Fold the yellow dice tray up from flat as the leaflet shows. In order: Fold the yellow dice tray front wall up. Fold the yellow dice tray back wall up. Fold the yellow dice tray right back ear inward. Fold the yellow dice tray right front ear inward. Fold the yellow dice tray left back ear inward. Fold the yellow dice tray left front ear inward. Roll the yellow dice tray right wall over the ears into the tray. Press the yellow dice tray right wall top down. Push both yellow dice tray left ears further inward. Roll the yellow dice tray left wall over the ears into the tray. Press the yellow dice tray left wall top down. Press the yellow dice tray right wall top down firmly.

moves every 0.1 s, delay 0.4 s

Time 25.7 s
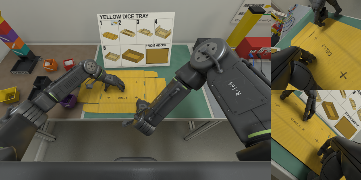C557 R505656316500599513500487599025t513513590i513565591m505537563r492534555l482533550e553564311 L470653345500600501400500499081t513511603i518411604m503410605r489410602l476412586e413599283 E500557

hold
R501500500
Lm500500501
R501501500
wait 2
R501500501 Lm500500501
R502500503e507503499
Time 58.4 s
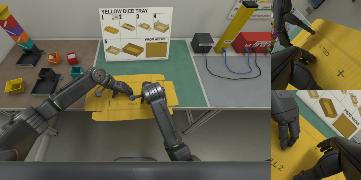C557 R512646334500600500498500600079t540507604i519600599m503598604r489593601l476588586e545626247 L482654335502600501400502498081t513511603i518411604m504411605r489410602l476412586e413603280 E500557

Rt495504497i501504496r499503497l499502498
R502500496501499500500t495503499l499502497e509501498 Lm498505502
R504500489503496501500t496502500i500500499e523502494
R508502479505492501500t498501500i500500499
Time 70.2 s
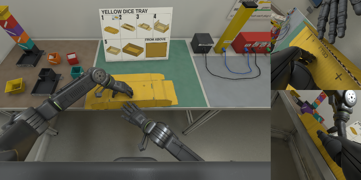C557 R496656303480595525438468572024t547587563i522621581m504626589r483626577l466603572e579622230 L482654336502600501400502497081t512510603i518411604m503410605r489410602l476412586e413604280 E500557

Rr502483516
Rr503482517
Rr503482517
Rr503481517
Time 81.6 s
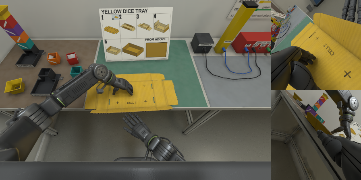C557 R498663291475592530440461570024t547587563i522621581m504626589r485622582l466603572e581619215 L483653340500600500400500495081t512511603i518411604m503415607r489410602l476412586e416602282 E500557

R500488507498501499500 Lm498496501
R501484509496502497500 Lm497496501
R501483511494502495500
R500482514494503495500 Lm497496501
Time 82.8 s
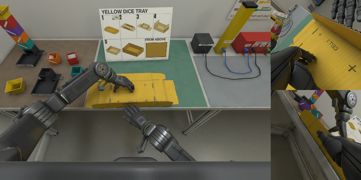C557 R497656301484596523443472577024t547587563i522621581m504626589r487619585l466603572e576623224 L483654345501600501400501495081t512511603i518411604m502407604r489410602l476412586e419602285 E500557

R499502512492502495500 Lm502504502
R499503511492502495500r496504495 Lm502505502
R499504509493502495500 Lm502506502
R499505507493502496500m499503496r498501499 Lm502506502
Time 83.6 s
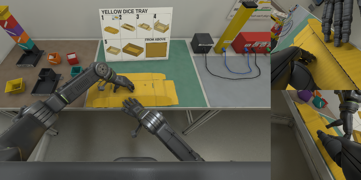C557 R497655309496600508444491583024t547587563i522621581m505627588r483624578l466603572e568626237 L483654345501600501400501494081t513511603i518411604m501407605r489410602l476412586e419602285 E500557

Rm496501497r501496505 Lm505508502
Rm495501497r501496506 L499507498499501502500
R500506503496501498500m495501496r500497504
Rr501496505 Lm506508502
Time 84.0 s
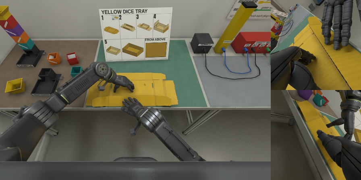C557 R496656310497600506445493583025t547587563i522621581m506629586r485624578l466603572e566626239 L483654345501600501400501493081t513511603i518411604m501408605r489410602l476412586e419602286 E500557

Rm494499498r500495505 Lm506509502
Rm494498499r500495506 Lm506509502
Rm494500498 Lm506509502
Rm495500499r500495506
Rm496500501r499494506 Lm505510502
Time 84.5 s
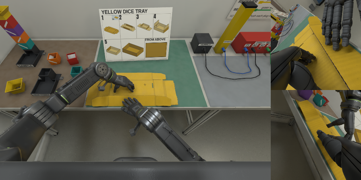C557 R496656310497600507445493583026t547587563i522621581m506630583r485624579l466603572e566626238 L483654345501600502400502493081t513511603i518411604m501409605r489410602l476412586e419603286 E500557

Rm497500502r499494507
R500506504m498499502r499494506
R501507506m498499502r499493507
R500508509m499499502r499494506
R500510510m499499503r499494507
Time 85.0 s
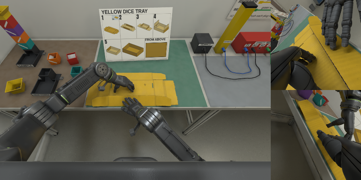C557 R496656310497600507445493583026t547587563i522621581m502630581r486623580l466603572e566626238 L483654345502600502400502493081t513511603i518411604m504409605r489410602l476412586e419603286 E500557

R500511511
R501512512r497493508
R502514511m498498503r496493507 Lm503508502
R502515510r496494507
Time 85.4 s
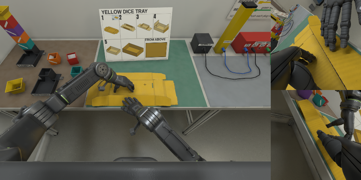C557 R496656311497600507445492583026t547587563i522621581m502630582r486622581l466603572e566626239 L483654345501600502400502493081t513511603i518411604m504410605r489410602l476412586e419603286 E500557

R502516509r495493507 Lm502506502
R502516507r495492509
R502515506m497496506r494491510 Lm503505502
Rm497494508r494490511 Lm503504502
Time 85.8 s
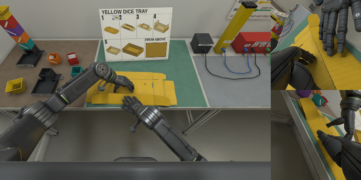C557 R496657313496600508444491583027t547587563i522621581m504632582r488624580l466603572e565626241 L483654345501600502400502493081t513511603i518411604m504412605r489410602l476412586e419603286 E500557

Rr494489512
Rm497492510r493488513 Lm503503502
Rm497492510r493487513
Rm496491511r492486514 Lm503502502
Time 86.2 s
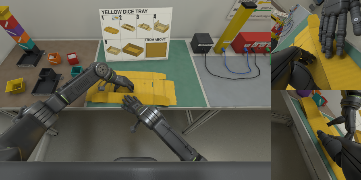C557 R496659315496599510444489582028t547587563i522621581m504634579r489626577l466603572e566626241 L483654345501600502400501493081t513511603i518411604m503413606r489410602l476412586e419603286 E500557

Rm496490512r492485514
Rm496489513r492485514 Lm503502501
Rm497489513r491484514 Lm503501501
Rm497488513r491485514
Rr491484514
Rm497488512r491484514 Lm503501500
Rm498488513r490483515 Lm503500500
Rr490484514
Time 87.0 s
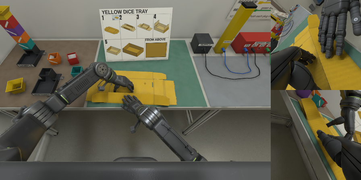C557 R496658315495599511444488582027t547587563i522621581m503632582r487624578l466603572e566626241 L483654345501600502400502494081t513511603i518411604m503412606r489410602l476412586e419603286 E500557

Rm498487513r490484515
R504514504m499487513r490482515
R503512504r490482516e495501511 Lm503500501
R500504504491505497500m499486514r490480517e494501514
R496496503492508498500m500485514
R497494500495507500500m500485513r491480515
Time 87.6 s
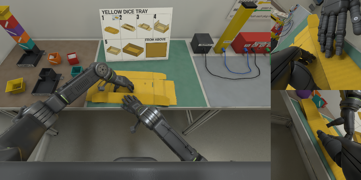C557 R496658315495599512444488582027t547587563i522621581m503631583r486624579l466603572e566626241 L483654345501600502400501493081t513511603i518411604m503411605r489410602l476412586e419603286 E500557

R499496496498504502500m500487511r491482513 Lm503499501
R502499490502501503500m500489508r494485510
R503500486504500505500r496488508
R502502482506499505500m501506495r497492505 Lm501499501
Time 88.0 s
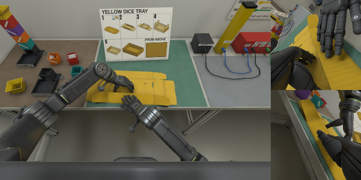C557 R495656315496599511445488583025t547587563i522621581m502628587r485620584l466603572e566626242 L483654345501600502400502494081t513511603i518411604m504411605r489410602l476412586e419602286 E500557

R501504480507498506500m501511491r498497502
R500508478507498506500m501511491r500504497 Lm500498501
R501512478507498506500m500507494r502507495
R500515478507497506500m500504496r503507495 Lm499498501
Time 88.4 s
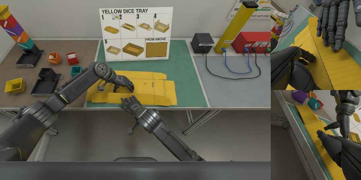C557 R494654312493599515448484584018t547587563i522621581m503613599r478606595l466603572e567626238 L483654345502600501400502494081t513511603i518411604m505411605r489410602l476412586e419602285 E500557

R501517480507497505500m500504497r503509493
R501519484507497505500r505510492
R501519489506498504500r505508493 Lm499497501
R501515493m500500499r504506494
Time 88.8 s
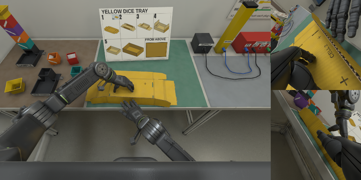C557 R494656306486596522447474581024t547587563i522621581m503625589r478607594l466603572e570625229 L483654345502600501400502494081t513511603i518411604m505411605r489410602l476412586e419602285 E500557

Lm499497501
hold
Rm500499500 Lm498497501
R501500500m500499500
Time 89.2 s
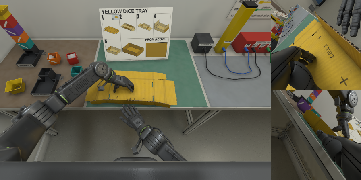C557 R494661301480594529447465577026t547587563i522621581m503629586r483619585l466603572e573624222 L483654345502600501400502494081t513511603i518411604m504411605r489410602l476412586e419602285 E500557

Rm500499500 Lm498496501
Rm500504495
hold
R501500502
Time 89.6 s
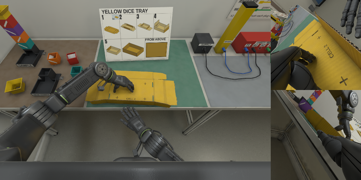C557 R494663300479593531447463576024t547587563i522621581m503626589r485622582l466603572e573623221 L483654345502600501400502494081t513511603i518411604m504411605r489410602l476412586e419602285 E500557

R502500503
hold
Rm500499500 Lm498495501
Rm500503497
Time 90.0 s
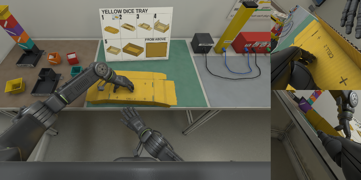C557 R494663300479593531447463576023t547587563i522621581m503625591r485622582l466603572e573623221 L483654345502600501400502494081t513511603i518411604m504411605r489410602l476412586e419602285 E500557

hold
Lm498495500
Rm500500499
Rm500500499
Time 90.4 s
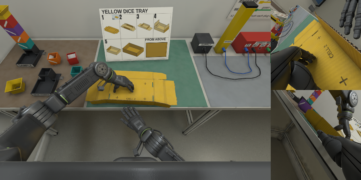C557 R494663301479593531447463576024t547587563i522621581m503626590r485622582l466603572e573623221 L483654345502600501400502495081t513511603i518411604m504411606r489410602l476412586e419602285 E500557

Lm498495499
Rm500499500
Rm500503496
Lm498495500
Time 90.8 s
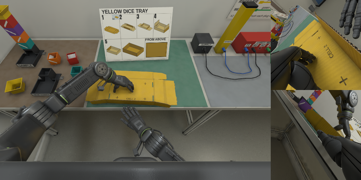C557 R494663301479593531447463576025t547587563i522621581m503628587r485622582l466603572e573623221 L483654345502600501400502495081t513511603i518411604m504411606r489410602l476412586e419602285 E500557

hold
hold
hold
hold
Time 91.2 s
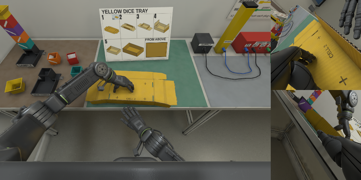C557 R494663301479593531447463576023t547587563i522621581m503624591r485622582l466603572e573623221 L483654344502600501400502495081t513511603i518411604m504411605r489410602l476412586e419602285 E500557

hold
hold
Lm497494500
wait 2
Lm498497501
Lt499500500m499500501
hold
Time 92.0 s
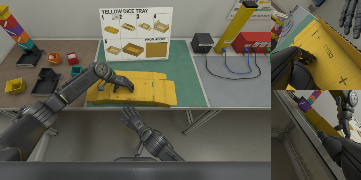C557 R494663301479593531447463576024t547587563i522621581m503626589r485622582l466603572e573623221 L483654344502600501400502495081t513511603i518411604m503410605r489410602l476412586e419602285 E500557

Lm500501501
Lm500502502
Lt500499500m500503502
R502498500 L500505499
R508492499499500500500 L500503499m500504502
R516483499498500499500 L500500499
R525472498497500498500e530491509 L501496498m500505502
R531462497496500497500 L501493497499500502500m501506501
R536457495495500497500 L503492495498500501500
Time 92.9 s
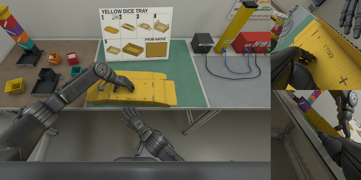C557 R494663301479593531447463576024t547587563i522621581m503626589r485622582l466603572e573623221 L483654344502600501400502494081t513510603i518411604m503407605r489410602l476412586e419602285 E500557

R539455495495500496500 L504493494497501499500
R538455499494500496500 L506495493496501497500m500499499
R534459509493502496500 L507497494496501496500m500498499
R527466526491504495500m500499500 L507498494496501496500
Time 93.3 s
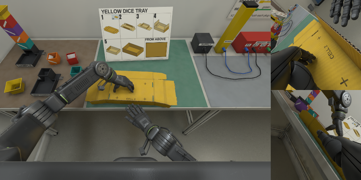C557 R502654300481594527446467577024t547587563i522621581m503626589r485622582l466603572e580621222 L483653343500600500400500494081t513510603i518411604m503412606r489410602l476412586e419602285 E500557

R521473541489507494500m500503496 L507499494495501496500
R517477551488509493500 L507499494495501496500m500499500
R515479554488510493500e486502567 L508499494495501496500
R515479555488510494500e494490573 L507498493496501496500
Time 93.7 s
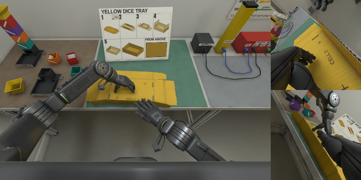C557 R512642300485596522445473579024t547587563i522621581m503626589r485622582l466603572e592616227 L485651342502600497400502495081t513510603i518411604m503412606r489410602l476412586e419602285 E500557

R516480556488510494500e504475578 L507498493496501496500
R517481557488510494500m500499500e515457582 L507498493496501496500
R516484557488511494500m500502497e516446581 L507499493496501496500
R509490556487512494500e508443575 L507499493496501496500
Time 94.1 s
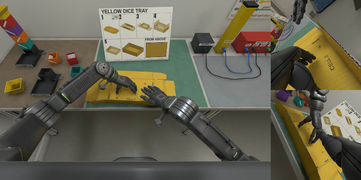C557 R519634316494599509452489587024t547587563i522621581m503626589r485622582l466603572e591617244 L488651340507599491400507496081t513510603i518411604m503410605r489410602l476412586e421602285 E500557

R499497553487513495500e493449568 L507498493496501496500
R486505552486514496500e475459561 L507497493495501496500e503498503
R476512550486515497500e461466556 L507498492496501496500
R470516550486515497500e451467553 L505499491496501497500e499497503
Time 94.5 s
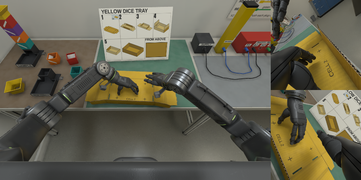C557 R524629333501600496461504592023t547587563i522621581m503625591r485622582l466603572e593607269 L490651338511598486401511497081t513510603i518411604m503410605r489410602l476412586e421603285 E500557

R468518549486515497500e443465549 L504500489
R468519549486515497500e435464545 L502501487
R469518546487515497500e428465537 L501501486499500499500
R473515540490513498500e429470527 L500501486
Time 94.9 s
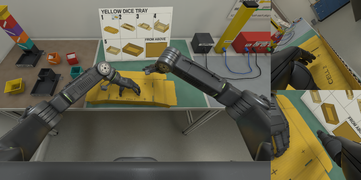C558 R520632349503598479476521595024t547587563i522621581m503626590r485622582l466603572e588593289 L492650335515597482401515497081t513510603i518411604m503410605r489410602l476412586e422603285 E500557

R479511531493510499500 L499500489
R487506518497506499500 L500500492
R493503508
R497502501501501500500
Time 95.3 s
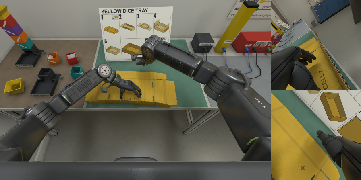C558 R511637362502593463491537593024t547587563i522621581m503626590r485622582l466603572e569582304 L493650332516597480401516497081t513510603i518411604m503410605r489410602l476412586e421603283 E500557

hold
hold
hold
hold
